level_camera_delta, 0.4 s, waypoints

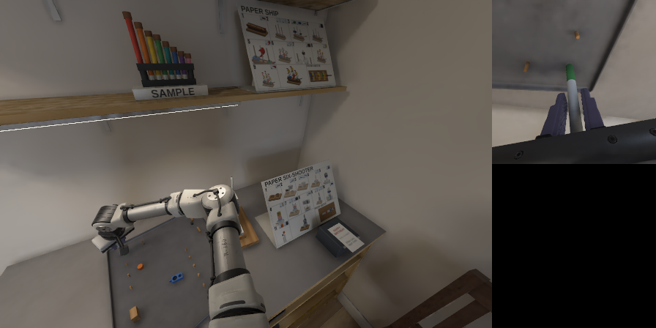R -509 611 392, -38 90 20, -48 0 -88, 22. Base. Head 0 31. Camera 689, 0 52 85, 100 0 0

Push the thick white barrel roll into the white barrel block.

R499503500500500500494 B500500500 E501499
